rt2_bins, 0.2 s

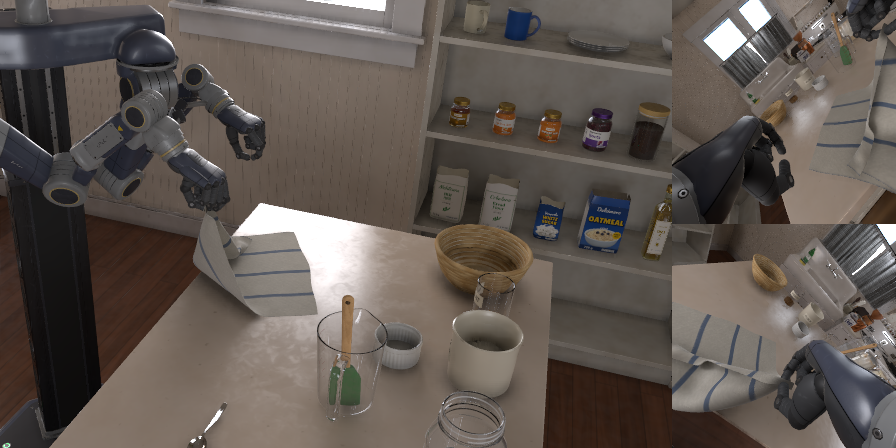R 341 245 182, 9 -1 -100, 64 77 5, 0, tips 18 37 106, 19 50 107, 6 45 62, -10 43 56, -22 42 51. L 118 439 172, 32 19 -93, -84 -41 -37, 1, tips 17 -35 106, 19 -59 108, 7 -44 64, -10 -43 56, -22 -41 52. Camera 1602 -218 904, -75 46 -48, 48 87 7

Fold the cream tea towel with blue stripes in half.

0 128 134 138 128 128 128 255 128 128 128 128 128 128 128 128 128 128 128 128 128 128 128 137 125 115 109 135 132 183 128 135 129 127 120 128 128 128 130 128 129 130 128 129 132
